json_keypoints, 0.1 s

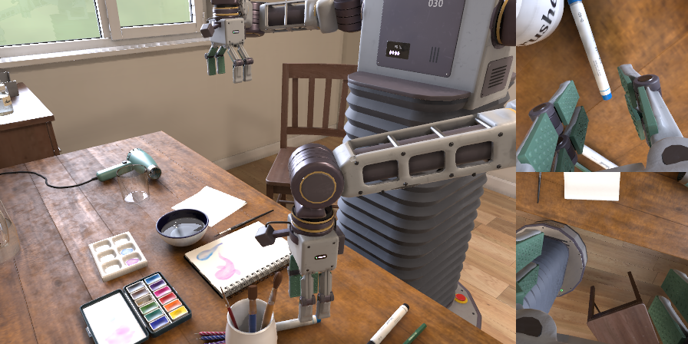R 468 -302 316, 0 0 -100, 0 -100 0, 112. L 665 216 62, -1 0 -100, -43 -90 0, 45. Camera 1019 552 535, -54 -72 -44, -80 61 -2
{"right": {"points": [468.6, -302.6, 435.7, 468.5, -236.5, 315.7, 468.3, -368.4, 315.6]}, "left": {"points": [666.2, 215.7, 181.7, 651.6, 186.8, 61.7, 679.2, 245.3, 61.7]}}

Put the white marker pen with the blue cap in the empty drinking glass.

{"right": {"points": [468.5, -302.6, 435.7, 468.5, -236.5, 315.8, 468.3, -368.5, 315.6]}, "left": {"points": [667.3, 217.4, 155.0, 653.2, 188.7, 35.0, 680.9, 247.1, 35.1]}}
